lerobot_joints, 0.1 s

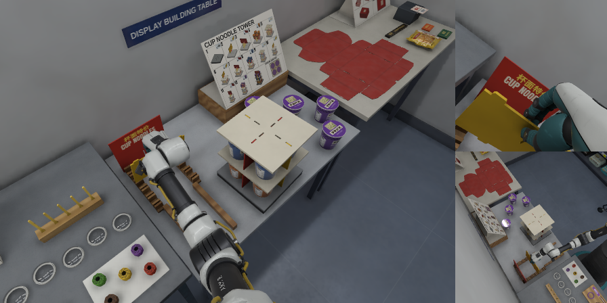R joints 28 16 68 18 -44 -5, 640 -364 200, 28 -1 -96, 96 -4 28, 0, tips 15 39 124, 24 52 125, 7 53 124, -10 40 62, -21 39 56. Torso joints 430. Base. Camera 42 -175 975, 44 -40 -80, -67 -74 0
{"j1.pos": 28.2, "j2.pos": 15.6, "j3.pos": 68.3, "j4.pos": 17.6, "j5.pos": -43.5, "j6.pos": -5.0, "grip.pos": 0, "thumb_x.pos": 15.3, "thumb_y.pos": 38.7, "thumb_z.pos": 124.1, "index_x.pos": 24.0, "index_y.pos": 52.5, "index_z.pos": 125.1, "middle_x.pos": 6.8, "middle_y.pos": 53.2, "middle_z.pos": 124.4, "ring_x.pos": -9.8, "ring_y.pos": 40.0, "ring_z.pos": 61.7, "little_x.pos": -20.7, "little_y.pos": 39.1, "little_z.pos": 55.9, "t1.pos": 430.0, "forward.pos": 0.0, "left.pos": 0.0, "turn_left.pos": 0.0}

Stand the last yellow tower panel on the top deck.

{"j1.pos": 30.0, "j2.pos": 17.6, "j3.pos": 72.5, "j4.pos": 12.3, "j5.pos": -51.0, "j6.pos": 3.5, "grip.pos": 0, "thumb_x.pos": 16.8, "thumb_y.pos": 55.9, "thumb_z.pos": 117.0, "index_x.pos": 22.2, "index_y.pos": 44.8, "index_z.pos": 121.7, "middle_x.pos": 5.9, "middle_y.pos": 45.5, "middle_z.pos": 120.6, "ring_x.pos": -9.8, "ring_y.pos": 40.0, "ring_z.pos": 58.7, "little_x.pos": -19.9, "little_y.pos": 39.0, "little_z.pos": 54.5, "t1.pos": 430.0, "forward.pos": 0.1, "left.pos": 0.1, "turn_left.pos": 0.0}
